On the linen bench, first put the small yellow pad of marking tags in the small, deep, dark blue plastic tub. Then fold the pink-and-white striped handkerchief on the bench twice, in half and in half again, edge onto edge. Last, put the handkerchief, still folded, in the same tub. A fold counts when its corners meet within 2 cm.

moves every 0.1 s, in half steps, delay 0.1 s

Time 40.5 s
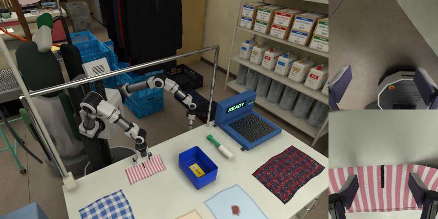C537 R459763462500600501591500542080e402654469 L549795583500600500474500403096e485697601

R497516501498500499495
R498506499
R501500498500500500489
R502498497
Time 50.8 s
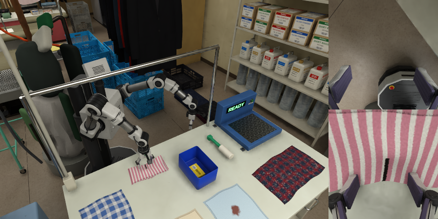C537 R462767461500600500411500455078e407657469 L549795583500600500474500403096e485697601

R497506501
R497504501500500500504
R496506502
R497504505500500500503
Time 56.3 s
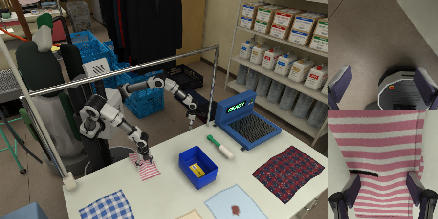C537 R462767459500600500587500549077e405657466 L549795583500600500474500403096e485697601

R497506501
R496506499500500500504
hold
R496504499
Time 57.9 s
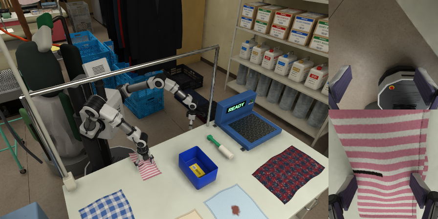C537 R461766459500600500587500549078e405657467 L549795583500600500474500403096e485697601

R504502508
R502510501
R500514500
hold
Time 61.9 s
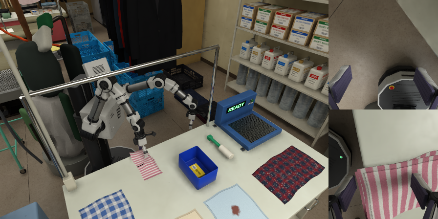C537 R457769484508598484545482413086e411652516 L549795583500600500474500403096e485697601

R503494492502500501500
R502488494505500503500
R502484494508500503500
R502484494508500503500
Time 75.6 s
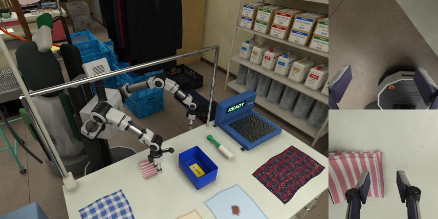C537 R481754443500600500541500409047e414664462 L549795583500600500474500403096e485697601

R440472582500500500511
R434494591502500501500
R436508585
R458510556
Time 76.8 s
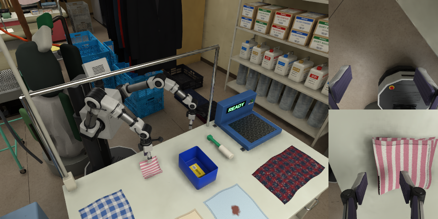C537 R467757464500600500542500409054e405653477 L549795583500600500474500403096e485697601

R498536499
R497518501
hold
hold
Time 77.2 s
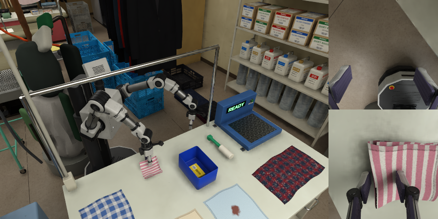C537 R467763463500600500544500410042e409655474 L549795583500600500474500403096e485697601

hold
R499498502500500500486
hold
hold
hold
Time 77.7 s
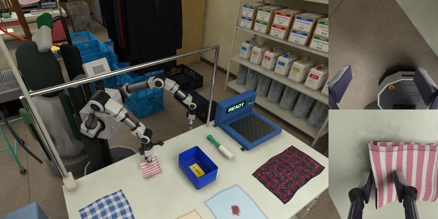C537 R467763463500600500544500410029e409655474 L549795583500600500474500403096e485697601

R497500501500500500487
hold
hold
R500498500
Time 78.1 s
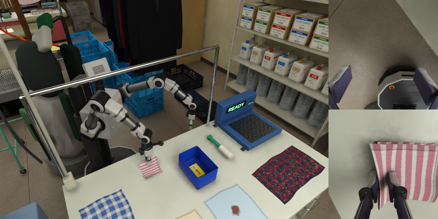C537 R467764463499600500544500410015e409656474 L549795583500600500474500403096e485697601

hold
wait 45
R497498501500500500493
hold
hold
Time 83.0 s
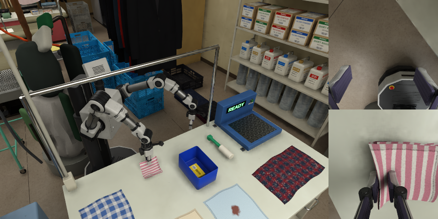C537 R467763463499600500544501410013e410656474 L549795583500600500474500403096e485697601

R499500502498500499497
hold
hold
hold
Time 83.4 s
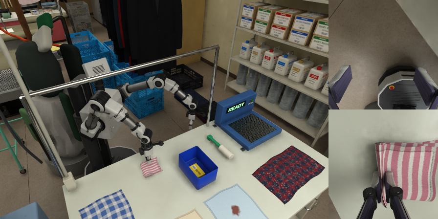C537 R467763463500600500544500410005e410655475 L549795583500600500474500403096e485697601

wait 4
R499480497497500498500
R502458494493500496500
R504442493492500494500
R506438494489500495500
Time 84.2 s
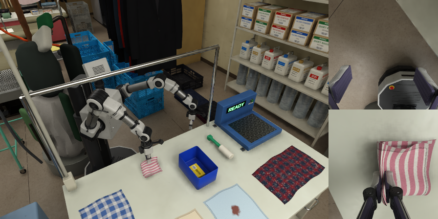C537 R467759462502600497544497410005e407654476 L549795583500600500474500403096e485697601

R510434492487500494500
R513432495487500494500
R521420495486498493500
R529406496481498492500
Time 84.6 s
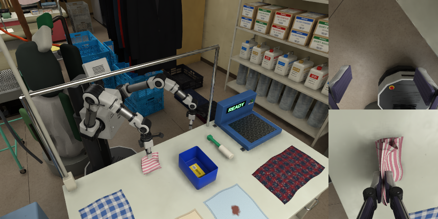C537 R470746461506599489543488411004e402650481 L549795583500600500474500403096e485697601

R534398496478498490500
R538398497478500490500
R545402494479498488500
R552412491479498488500
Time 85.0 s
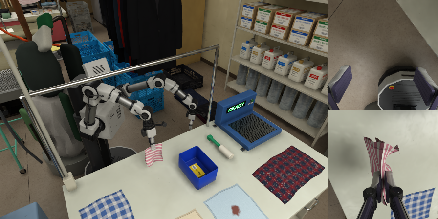C537 R477726460512596475543473414004e398647492 L549795583500600500474500403096e485697601

R564424488477498487500
R578436485476498489500
R590450481476498486500
R601460476476498486500
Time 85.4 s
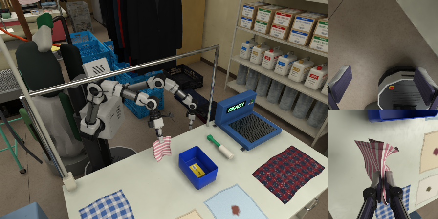C537 R491711458519591462542457420004e403648498 L549795583500600500474500403096e485697601

R604472474476498486500
R606480472476498486500
R602488470477496487500
R595496470480496487500
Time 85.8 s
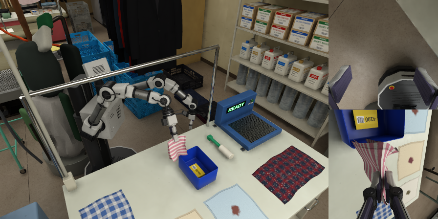C537 R511706452526582449538443428004e418655499 L549795583500600500474500403096e485697601

R592504468482496488500
R590510467483496489500
R587512467483496489500
R583514469483498489500
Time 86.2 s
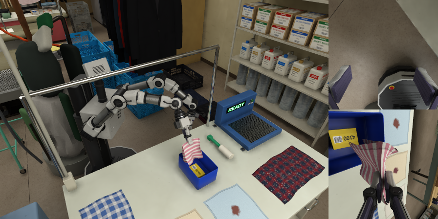C537 R529706446532574441536433435004e432666495 L549795583500600500474500403096e485697601

R567512475487498491500
R547510481489498495500
R523504487493498496500
R506502494
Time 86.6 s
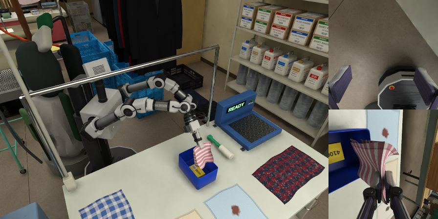C537 R542708442536568436534427441004e444679492 L549795583500600500474500403096e485697601

hold
hold
hold
hold
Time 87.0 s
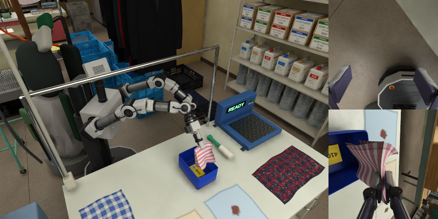C537 R542709441537567436533426442004e445681491 L549795583500600500474500403096e485697601

hold
R496498499
hold
hold
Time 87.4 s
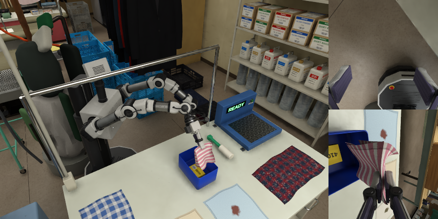C537 R543709441537567436533426442004e445681491 L549795583500600500474500403096e485697601

hold
hold
hold
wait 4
R502494487492500494500
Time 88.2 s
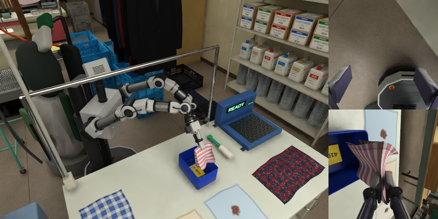C537 R543709441537567436533426442004e445681491 L549795583500600500474500403096e485697601

R508486474482498490500
R514482458476498486500
R518482452472498484500
R523490448469498482500
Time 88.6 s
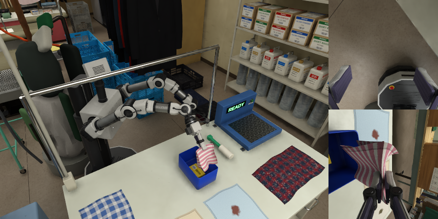C537 R544707437540559430530419449004e445681491 L549795583500600500474500403096e485697601

R527496446469500482500
R529502447469500482500
R527502449471500483500
R523502455474498485500
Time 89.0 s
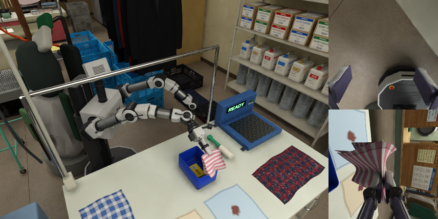C537 R550706426546540421520408466004e447685487 L549795583500600500474500403096e485697601

R517500468480498487500
R507500483488500492500
hold
R497498501
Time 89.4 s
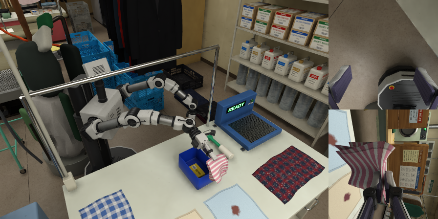C537 R554706419549525417513403478004e450691484 L549795583500600500474500403096e485697601

hold
hold
hold
hold
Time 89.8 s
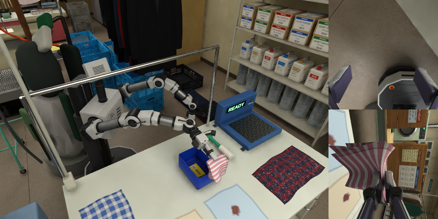C537 R554706419549525416512403479004e450692484 L549795583500600500474500403096e485697601

R494498501
R493498503
hold
hold
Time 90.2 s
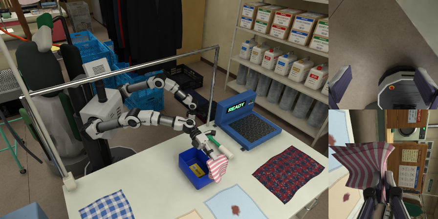C537 R554706419549525416512403479004e450692484 L549795583500600500474500403096e485697601

hold
R494498501
hold
hold
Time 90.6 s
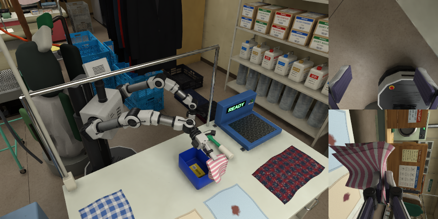C537 R554706419549525416512403479004e450691484 L549795583500600500474500403096e485697601

hold
hold
hold
hold
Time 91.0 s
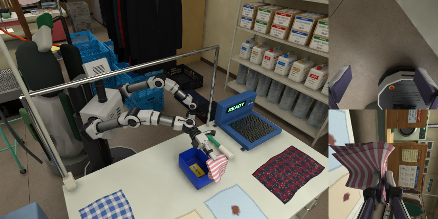C537 R554706419549525416512403479004e450691484 L549795583500600500474500403096e485697601

hold
hold
hold
hold
R495516504503500502500
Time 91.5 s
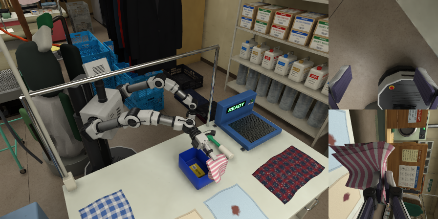C537 R554706419549525416512403479004e450691484 L549795583500600500474500403096e485697601

R493536507507500504500
R492554509510500507500
R489558512512500508500
R486556517516500508500
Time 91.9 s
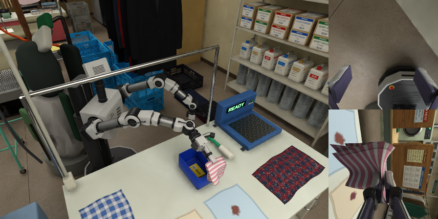C537 R553714420548530418516405474004e450691484 L549795583500600500474500403096e485697601

R482550524519500511500
R478540533523500513500
R473534540524500514500
R471532543524500514500
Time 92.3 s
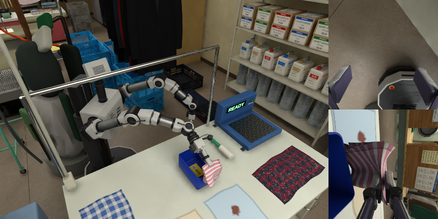C537 R551724425546544423522410462004e449689485 L549795583500600500474500403096e485697601

R471532543526500515500
R473532540528500516500
R476532539528500516500
R478528533524500514500
